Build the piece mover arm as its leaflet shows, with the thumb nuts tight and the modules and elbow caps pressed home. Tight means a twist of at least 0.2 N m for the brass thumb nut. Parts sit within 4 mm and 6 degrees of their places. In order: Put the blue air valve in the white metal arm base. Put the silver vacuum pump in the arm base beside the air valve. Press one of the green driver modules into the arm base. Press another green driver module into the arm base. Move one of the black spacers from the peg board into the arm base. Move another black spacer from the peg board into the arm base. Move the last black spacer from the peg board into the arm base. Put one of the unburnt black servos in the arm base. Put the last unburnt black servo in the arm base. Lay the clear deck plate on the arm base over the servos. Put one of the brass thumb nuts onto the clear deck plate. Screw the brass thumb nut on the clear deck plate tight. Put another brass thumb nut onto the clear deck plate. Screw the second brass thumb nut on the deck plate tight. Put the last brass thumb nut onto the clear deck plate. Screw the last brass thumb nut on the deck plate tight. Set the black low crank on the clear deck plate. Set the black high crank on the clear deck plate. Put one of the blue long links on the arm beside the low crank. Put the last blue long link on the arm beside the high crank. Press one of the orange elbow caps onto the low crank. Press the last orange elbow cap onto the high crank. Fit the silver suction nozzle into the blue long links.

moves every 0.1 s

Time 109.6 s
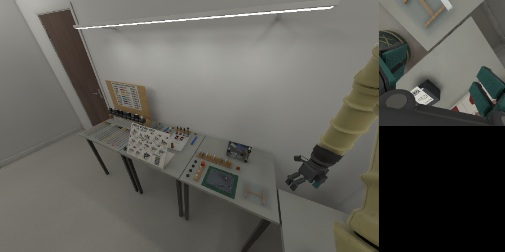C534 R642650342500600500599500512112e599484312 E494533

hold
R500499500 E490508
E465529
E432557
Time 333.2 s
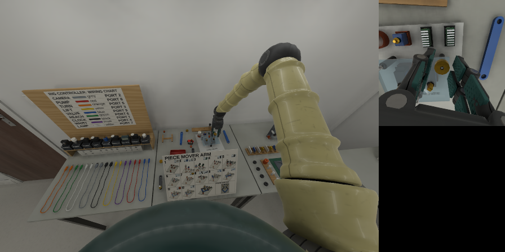C546 R553695421500600499599499486034e574536359 E495545

R500500499500500500466
hold
hold
R500499500
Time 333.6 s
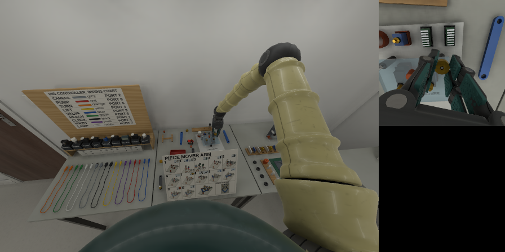C546 R553695421500600499599499486021e574536359 E495545

hold
hold
hold
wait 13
R499499500501509499500
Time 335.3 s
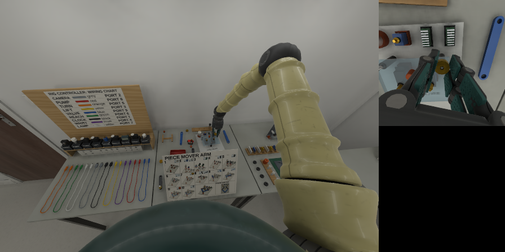C546 R553695421500600499599499484021e574536359 E495545

R499499500500525499500
R499499500500535500500
R499499500500538500500
R500499500500539499500
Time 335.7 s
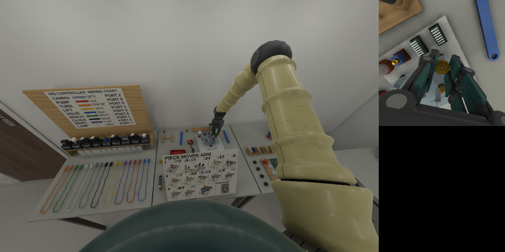C546 R553695421500600499577499436021e567535360 E495545

R500499500500539499500
R499499500500539499500
R499499500500538499500
R499499500500538499500
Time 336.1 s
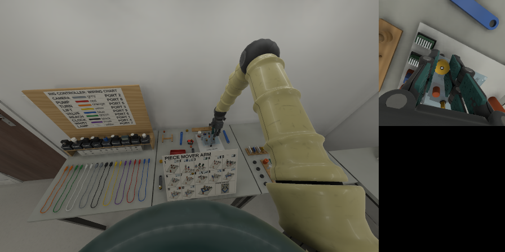C546 R553695421500600499528499404021e557534360 E495545

R500499499500539499500
R500499500500539499500
R499499500499538499500
R499499500499538500500
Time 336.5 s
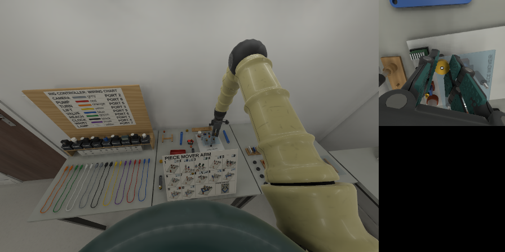C546 R553695421499600499469499405021e547534360 E495545

R499499500500539500500
R500499499500539500500
R500499499500538499500
R500499499499538499500
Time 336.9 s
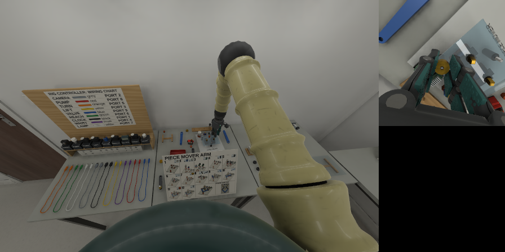C546 R553695421499600500421499439021e538535359 E495545

R499499499500538500500
R500499500500539500500
R500499500500539500500
R500499500499539500500
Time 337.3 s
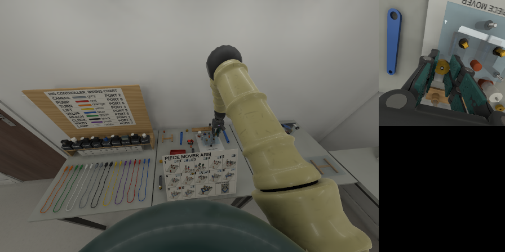C546 R553695421499600500401499487021e528538358 E495545

R500499500499529500500
R500499500500514499500
hold
hold
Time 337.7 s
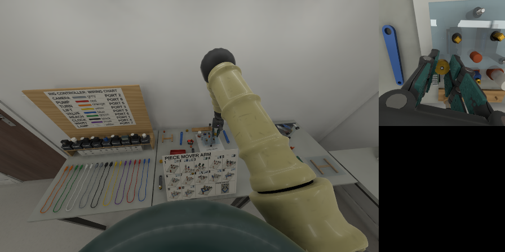C546 R553695421499600500401499515021e524540357 E495545

R500500500500500500514
R500500500500500500513
hold
hold
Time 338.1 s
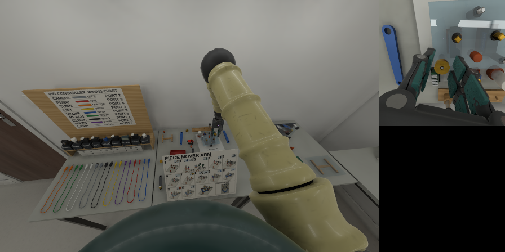C546 R553695421499600500401499515034e524540357 E495545

hold
hold
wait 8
R500499499500493500500
R499499499500481500500
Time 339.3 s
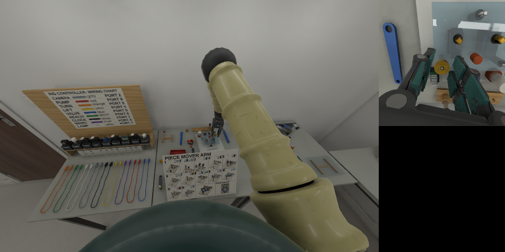C546 R553695421499600500400499506034e524539357 E495545

R499500500500473500500
R500500500500470500500
R500500500500470500500
R501499500500470500500
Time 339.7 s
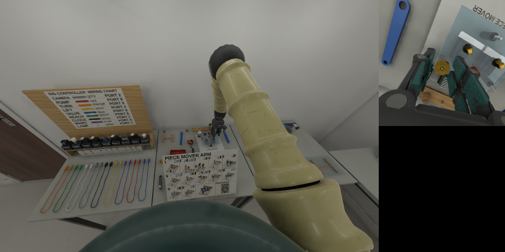C546 R553695421499600500408499461034e531537358 E495545

R499499499500470500500
R500499499500470500500
R499500500500470501500
R500500500500470501500
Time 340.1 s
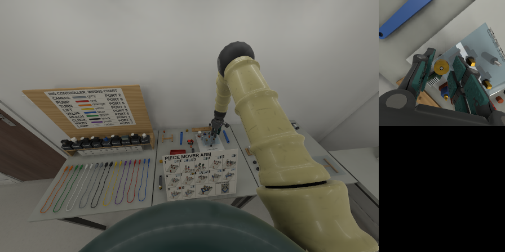C546 R553695421499600499431499428034e538535359 E495545

R500500500500470500500
R500499500500470500500
R500499500500470500500
R500500499500470500500
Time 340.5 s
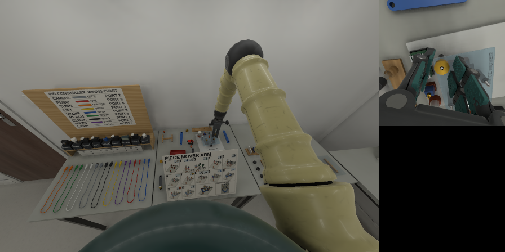C546 R553695421500600499476499403034e544534359 E495545

R500500499500470500500
R499500500500470500500
R500499500500471500500
R499499500500471500500
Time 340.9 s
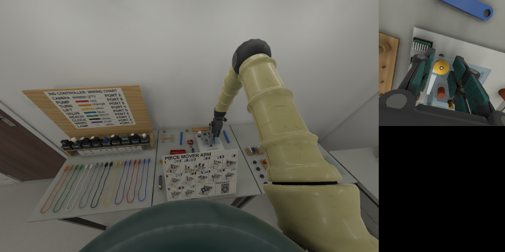C546 R553695421500600499517499401034e551534360 E495545

R500499500500470500500
R500500500500470500500
R500500500500470500500
R499500500500470500500
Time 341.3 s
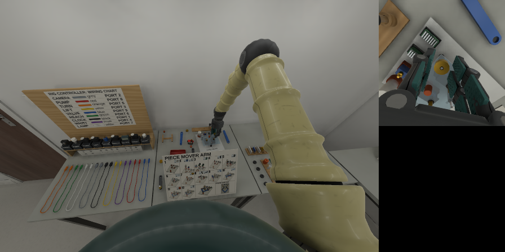C546 R553695421501600499560499420034e557534360 E495545

R500499500500471500500
R500499500500471500500
R500500500500470500500
R500500500500470500500
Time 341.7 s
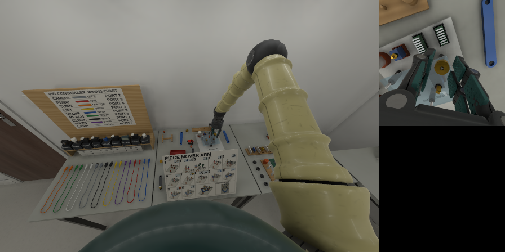C546 R553695421501600500592499460034e563534360 E495545

R500500500500470500500
R500500499499477500500
R500500499499490500500
hold
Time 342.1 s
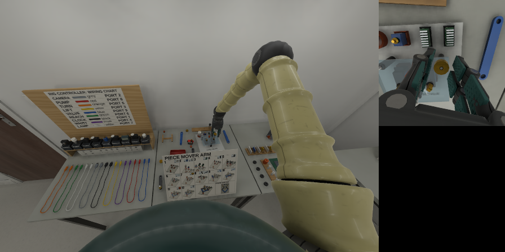C546 R553695421501600499599499486034e568535360 E495545

hold
hold
hold
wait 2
R500499500500500500466
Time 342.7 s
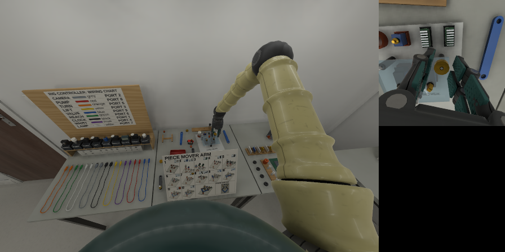C546 R553695421501600499599499485034e568535360 E495545

hold
hold
hold
hold
hold
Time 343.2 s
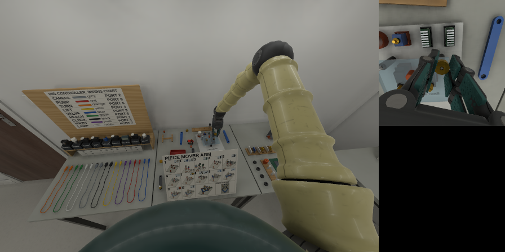C546 R553695421501600499599499485021e568535360 E495545

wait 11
R499500500
hold
hold
R500500499500509500500
R500500499500525500500
R500500499500536500500
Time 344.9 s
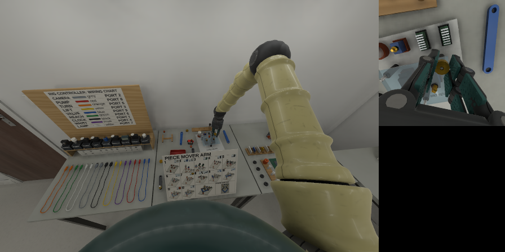C546 R553695421501600499595499468021e566535360 E495545

R499500500500539500500
R499500500500538499500
R499500500500539499500
R499500500500539499500
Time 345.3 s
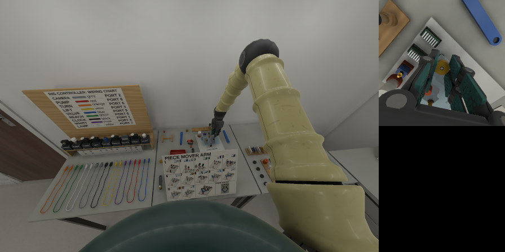C546 R553695421500600499554499416021e557534360 E495545

R499500500500538499500
R499500500500539499500
R499500500500539499500
R499499500500538499500
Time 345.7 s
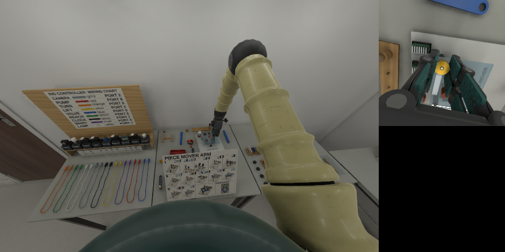C546 R553695421500600499497499400021e547534360 E495545

R499499500500538500500
R499499500500539500500
R499499500500538500500
R499499500499538500500
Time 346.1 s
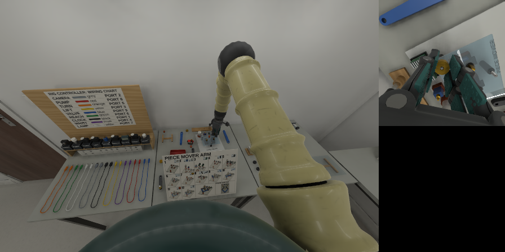C546 R553695421499600499442499419021e538535359 E495545

R499499499499539500500
R499499499500538499500
R499499499500538499500
R500499499500539500500
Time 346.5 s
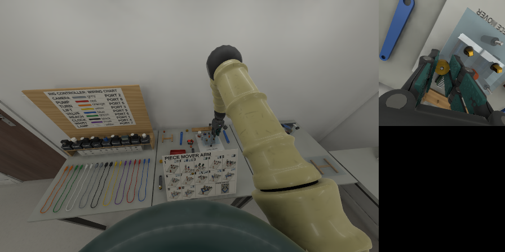C546 R553695421499600500406499466021e528538358 E495545

R500499500500539500500
R500499500499539500500
R500499500499530500500
R500499500500514500500
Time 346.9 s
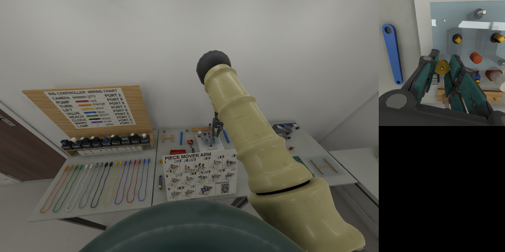C546 R553695421499600500401499512021e520541357 E495545

hold
hold
R500500500500500500515
R500500500500500500513
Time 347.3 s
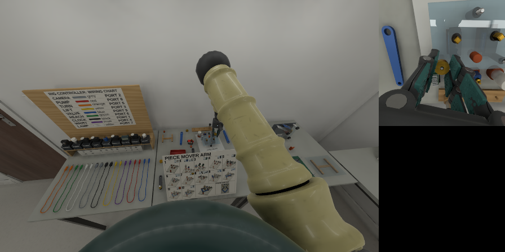C546 R553695421499600500401499515030e520541357 E495545

hold
R500499499
hold
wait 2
R500500500
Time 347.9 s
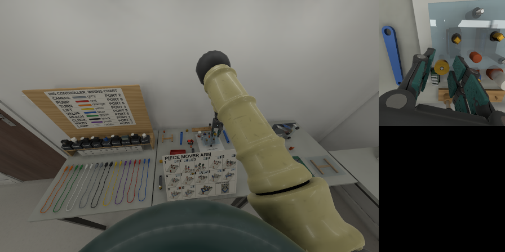C546 R553695421499600500401499515034e520541357 E495545

hold
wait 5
R500500500500493500500
R500500500500481500500
R500499500500472500500
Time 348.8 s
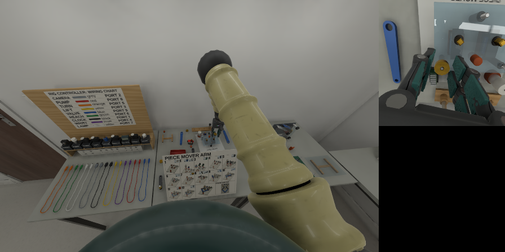C546 R553695421499600500400499507034e522541357 E495545

R499499500500470500500
R499499500500470500500
R499500500500470500500
R500500500500470500500
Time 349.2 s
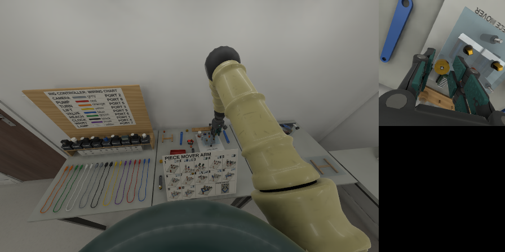C546 R553695421499600499410499456034e528538358 E495545

R500500499500470501500
R500499499500470501500
R500499500500470500500
R499500500500470500500
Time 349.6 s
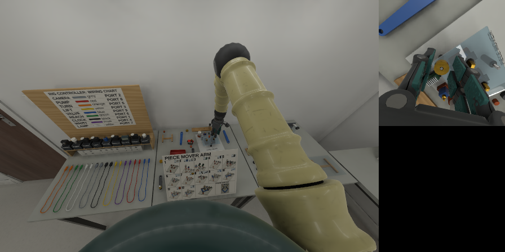C546 R553695421499600499440499420034e535536359 E495545

R500500500500471500500
R500499500500470500500
R500499500500470500500
R499500500500471500500
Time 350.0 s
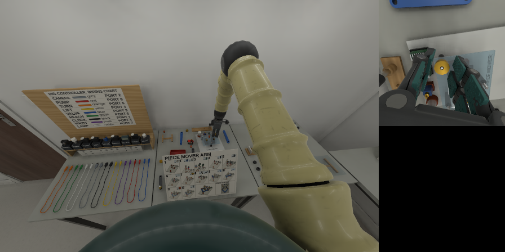C546 R553695421500600499482499402034e541535359 E495545

R499500500500470500500
R500500499500470500500
R501500499500471500500
R500500500500471500500
